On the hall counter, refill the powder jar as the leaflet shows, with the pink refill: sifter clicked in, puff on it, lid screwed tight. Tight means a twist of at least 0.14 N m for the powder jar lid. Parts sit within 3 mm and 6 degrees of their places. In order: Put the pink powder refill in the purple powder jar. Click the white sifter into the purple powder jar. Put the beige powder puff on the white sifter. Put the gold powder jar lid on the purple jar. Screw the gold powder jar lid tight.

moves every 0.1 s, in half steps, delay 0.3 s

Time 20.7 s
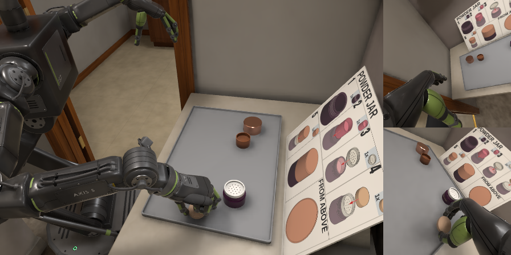C539 R492646359500600500597500525036t515520624i524571625m506571625r490541559l479540553e395604342 L467586471500600501400500493096t515512623i521394624m504394625r487393622l472396602e440563541

R580482537500500500500e591528548
R581494537r499501499l500501499
R567500530
R545504522
R522504510
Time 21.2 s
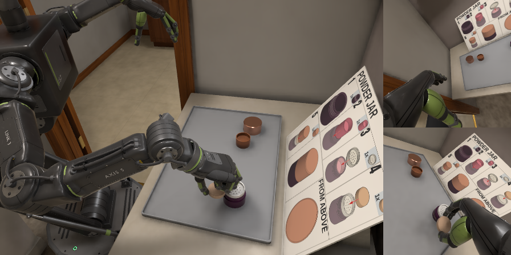C539 R508637366500600500597500525036t515520624i524571625m506571625r490542557l478541551e414610352 L467586471500600501400500493096t515512623i521394624m504394625r487393622l472396602e440563541

R506502504
hold
hold
hold
R498498501499500498500
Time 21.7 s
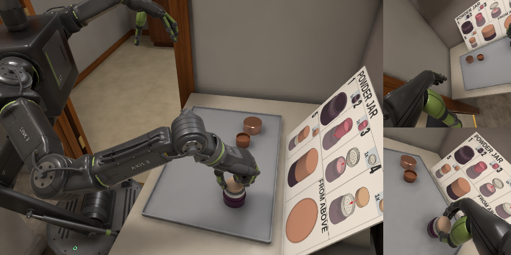C539 R515639369500600500597500525036t515520624i524571625m506571625r490543556l478541551e421611356 L466586471500600501400500493096t515512623i521394624m504394625r487393622l472396602e440563541

R498498501498500496500
R497500499498500496500
R496502500
R496504502
R499504503
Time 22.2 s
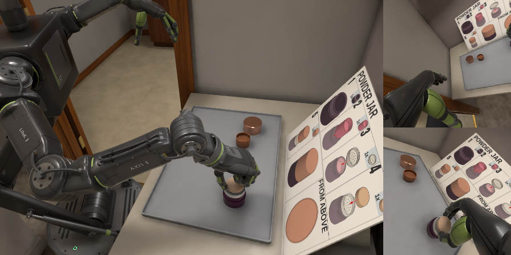C539 R515639369502600499597498525036t515520624i524571625m506571625r490543556l478541551e420611356 L467586471500600501400500493096t515512623i521394624m504394625r487393622l472396602e440563541

hold
hold
R496498502
hold
hold
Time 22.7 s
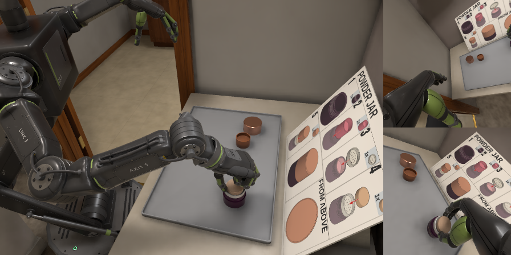C539 R515640369502600499597498525036t515520624i524571625m506571625r490543556l478541551e420612356 L467586471500600501400500493096t515512623i521394624m504394625r487393622l472396602e440563541

hold
hold
R496500502
hold
hold
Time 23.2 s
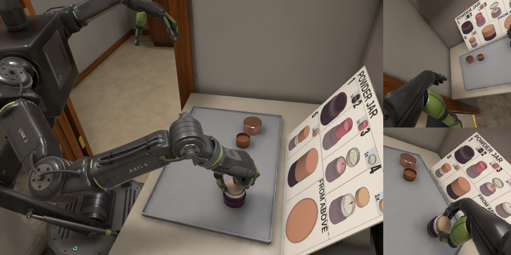C539 R515640369502600499597498525036t515520624i524571625m506571625r490543556l478541551e420612356 L467586471500600501400500493096t515512623i521394624m504394625r487393622l472396602e440563541

Rt500506499i500497499m500497499
R498498501500498500500t500499500i500499500m500499500
Rt500498500i500502500m500502500
R499494503t500496500i500505500m500504500
Rt500491500i500511500m500512500r500499502l500499501
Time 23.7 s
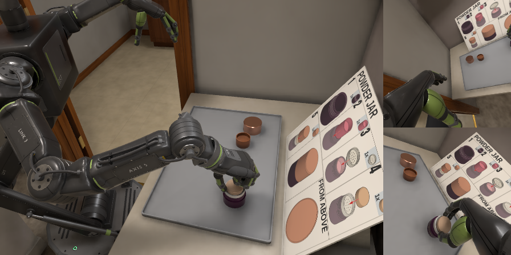C539 R515640369503600499597498525038t515519624i524571625m506571625r490543556l478541551e419612356 L467586471500600501400500493096t515512623i521394624m504394625r487393622l472396602e440563541

R499490503t500492500m500511500r500498504l501497503
R498482501t500496500m500507500r500499503l501498505
R499474503t500497500i500504500m500504500r500499506
R498474505t500496500i500505500m500505500
R501476517501502502500t500496500i500505500r500499505l500501503
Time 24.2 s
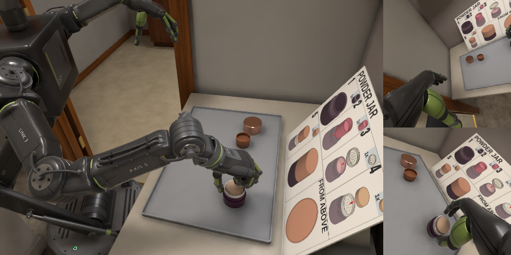C539 R515639369502600499597498526058t515510624i524582625m506583625r490541559l479539554e420611356 L467586471500600501400500493096t515512623i521394624m504394625r487393622l472396602e440563541

R513482549502502504500t500494500i500506500m500505500r500500502
R524492581r500500502l500500502
R531500596
R530506598m500501500l501500501
R533508595500500500500l501500501
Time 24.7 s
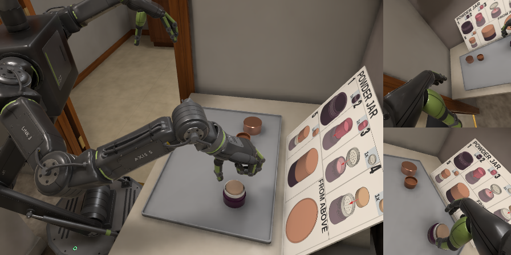C539 R518634378501600500597499525071t515504624i524590625m506590625r490540565l478540558e426610360 L466586471500600501400500493096t515512623i521394624m504394625r487393622l472396602e440563541

R534508592
R530506594
R528506599
R526504600
R526506600
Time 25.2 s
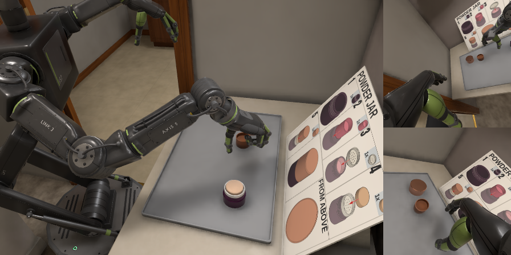C539 R528637407500600500597500525073t515503624i524591625m506590625r490540566l479539559e437612375 L467586471500600501400500493096t515512623i521394624m504394625r487393622l472396602e440563541

R529506596e534488568
R529506592e533482571
R523502573
R513500551
R504498524
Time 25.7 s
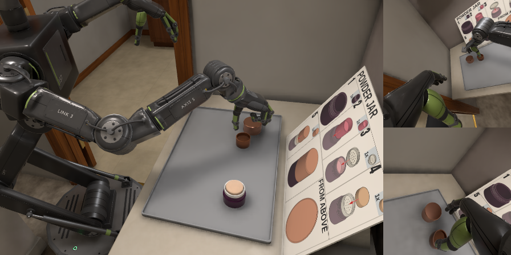C539 R536640431500600500597500525073t515503624i524591625m506590625r490540566l479539559e447610393 L467586471500600501400500493096t515512623i521394624m504394625r487393622l472396602e440563541

R501496506
hold
hold
R499506503
R499516503
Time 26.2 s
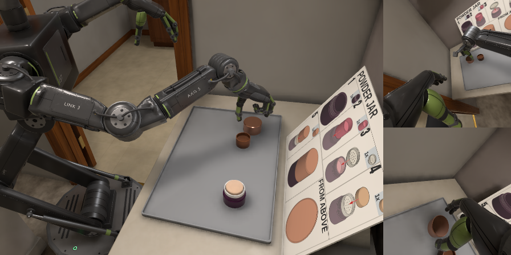C539 R538640437500600500597500525073t515503624i524591625m506590625r490540566l479539559e449609399 L466586471500600501400500493096t515512623i521394624m504394625r487393622l472396602e440563541

R496524502
R496526502t500505500i500495500m500495500
R496526502
R499520503t500505500i500495500m500495500
R499510503t500504500i500495500m500495500
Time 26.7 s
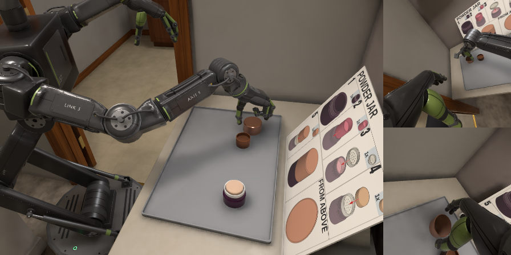C539 R538645437500600500597500525071t515503624i524590625m506590625r490540566l479539559e448611399 L467586471500600501400500493096t515512623i521394624m504394625r487393622l472396602e440563541

Rt500504500i500495500m500495500
Rt500504500i500495500m500495500
Rt500504500i500495500m500495500
Rt500499500i500495500m500499500
R498496501500498500500i500495500
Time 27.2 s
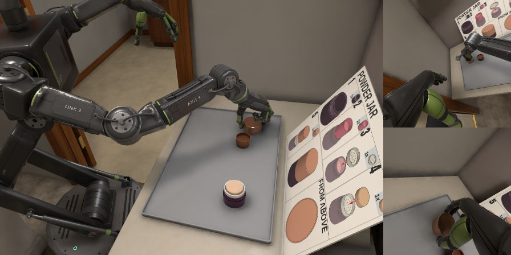C539 R539648437500600500597500525056t515510624i524581625m506581625r490540566l479539559e448613399 L467586471500600501400500493096t515512623i521394624m504394625r487393622l472396602e440563541

Rt500510500i499497500m500496499r500500499
Rt501522498i499493499m500491498r500500497l500500497
R496492502t502529495i499490498m500487497
R498474501i499488498r500500497
R497454497500498500500t501527495i499486498m500485497r500500497l501501498
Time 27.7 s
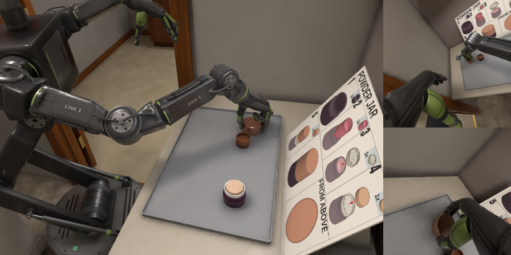C539 R539648437500600500597500526052t515512625i524578626m506580625r490540565l479539559e448613399 L467586471500600501400500493096t515512623i521394624m504394625r487393622l472396602e440563541

R485442471500494500500l501501498
R475442439500490500500r500500497l501501498
R468456411500486500500m499485496l500500498
R464474398500482500500r500501497l500500498
R460486393500482500500
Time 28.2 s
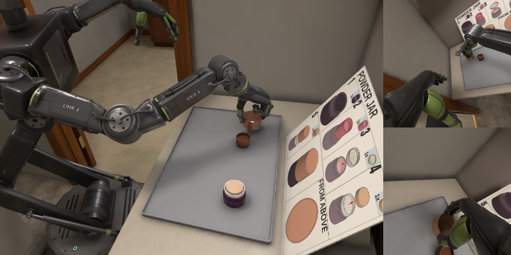C539 R536637431500600500595500530051t515513625i524578625m507579626r490540561l479540555e447609393 L467586471500600501400500493096t515512623i521394624m504394625r487393622l472396602e440563541

R460486393500482500500t502527495r500501498l500501498
R462486399501482502500e465490439
R466484401501482502500r500501498
R465484400500482500500
R462484399500482500500
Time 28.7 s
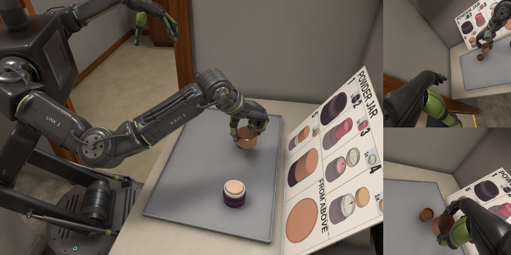C539 R527632402501600500589499545051t515513625i524578625m506579625r490541557l478541552e437609373 L467586471500600501400500493096t515512623i521394624m504394625r487393622l472396602e440563541

R460486398500482500500
R463492405498480501500
R472506431499484503500
R482518464501490502500
R490516487
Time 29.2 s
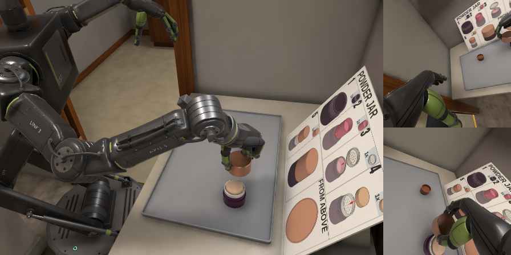C539 R517630374501600500580499560051t516513625i524578625m506579625r490542556l478541551e430606362 L466586471500600501400500493096t515512623i521394624m504394625r487393622l472396602e440563541

hold
hold
hold
hold
hold
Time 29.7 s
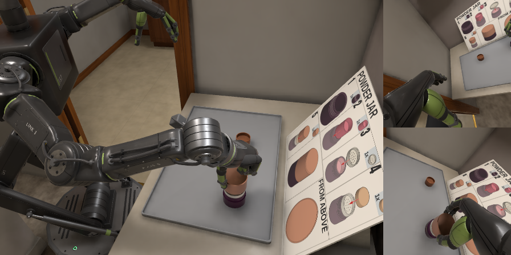C539 R515633369500600501577499564051t516513625i524578625m506579625r490542556l478541551e428606361 L467586471500600501400500493096t515512623i521394624m504394625r487393622l472396602e440563541

R497500503497500497500
R498502505
R498506505
R500508504
R499508503
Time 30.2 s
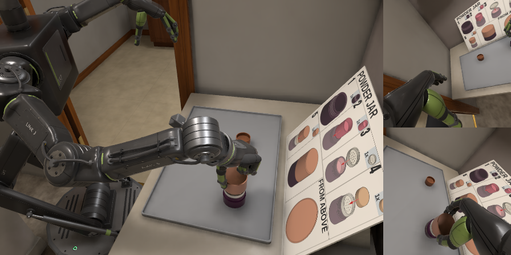C539 R515633369501600499577500564051t516513625i524578625m506579625r490542556l478541551e428607361 L467586471500600501400500493096t515512623i521394624m504394625r487393622l472396602e440563541

R497508503499500498500
R497508503
R498506501
R498506501
R497508503
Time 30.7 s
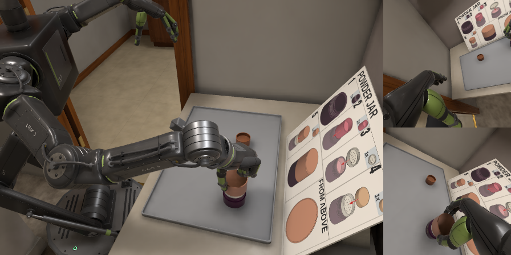C539 R515636369502600499577499564051t516513625i524578625m506579625r490542556l478541551e427608361 L467586471500600501400500493096t515512623i521394624m504394625r487393622l472396602e440563541

R497508503
R497508503
R496508502
R498496501
R498496501
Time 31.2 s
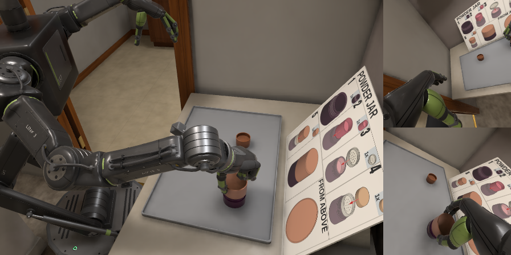C539 R515639369502600499577499564051t516513625i524578625m506579625r490542556l478541551e427609361 L467586471500600501400500493096t515512623i521394624m504394625r487393622l472396602e440563541

hold
hold
hold
hold
hold
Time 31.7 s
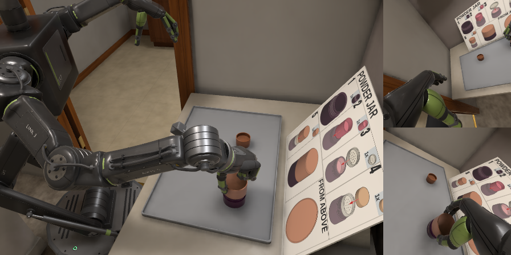C539 R515639369502600499577499564051t516513625i524578625m506579625r490542556l478541551e427609361 L467586471500600501400500493096t515512623i521394624m504394625r487393622l472396602e440563541

hold
hold
hold
hold
hold
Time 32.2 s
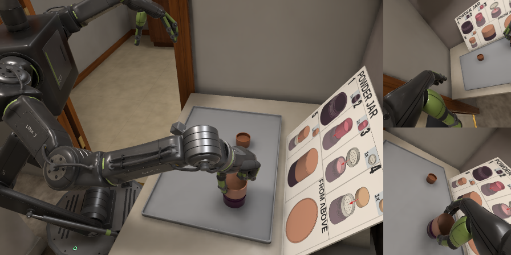C539 R515639369502600499577499564051t516513625i524578625m506579625r490542556l478541551e427609361 L467586471500600501400500493096t515512623i521394624m504394625r487393622l472396602e440563541

hold
hold
hold
hold
hold
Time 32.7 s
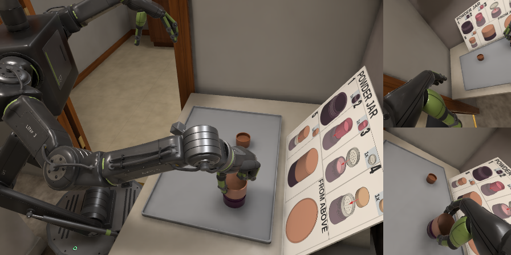C539 R515639369502600499577499564051t516513625i524578625m506579625r490542556l478541551e427609361 L467586471500600501400500493096t515512623i521394624m504394625r487393622l472396602e440563541

hold
hold
R497504503500516500500t501530493i498485497m500484496r500501499
R497510503500536500500t501532493i498484497
R499508503500560500500t501533492m500483495
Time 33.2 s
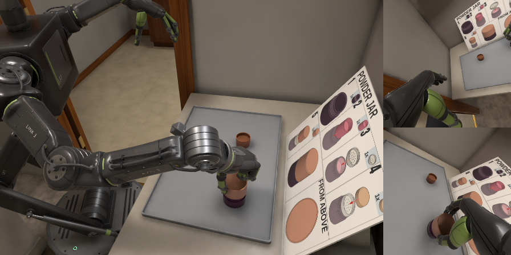C539 R515639369502600499578499563051t516513625i524578625m506579625r490542556l478541551e427609361 L467586471500600501400500493096t515512623i521394624m504394625r487393622l472396602e440563541

R498506501498582501500e475522487
R498506501500596500500
R498506501500600500500
R496506502501602502500
R496506502501604502500t504532493i498484497
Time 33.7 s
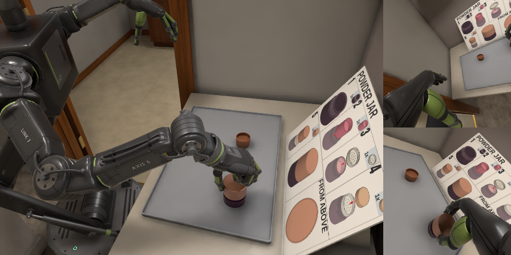C539 R515640370501600498600499508050t514513624i524577625m506579625r490543556l478541551e420614357 L466585471500600501400500493096t515512623i521394624m504394625r487393622l472396602e440563541

R496506502499606503500
R494506502499606503500
R494506502499606503500
R493506503499606503500
R493504505499600503500
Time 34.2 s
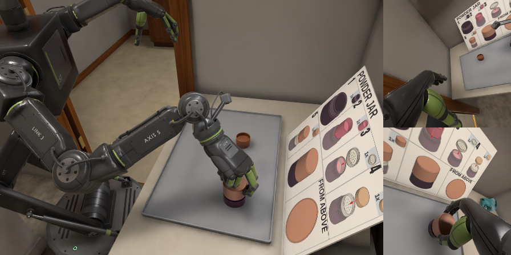C539 R516640370500600499563499422051t515513624i524578625m506580625r490543556l478541551e431616368 L467586471500600501400500493096t515512623i521394624m504394625r487393622l472396602e440563541

R493506505500588504500
R493506505500574504500t502524495i498487498m500487497
R494500507499546503500t500508499i499496499m500495499
R494496507501514502500t500499500i500501500m500501500
R497496503500488500500t499497500i500503500m500503500
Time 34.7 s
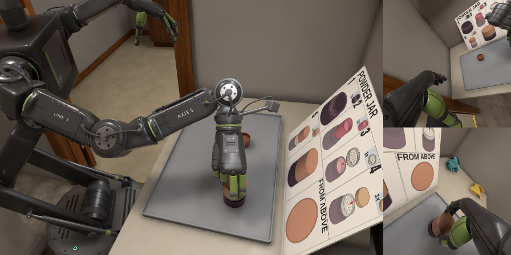C539 R516640369499600500482500402051t516513624i524578625m506579625r490543556l478541551e446608389 L467586471500600501400500493096t515512623i521394624m504394625r487393622l472396602e440563541

R496496502500468500500t500495500i500505500m500505500e480520465
R496496502500440500500t499488500i500513500m500513500r500500503l500499501
R496496500500418500500t499491500i500510500m500509500r500499503l501498505
R496496500500406500500t499496500i500505500m500505500r500498507l500499504
R498496501502402499500m500499500r500499503l500499503
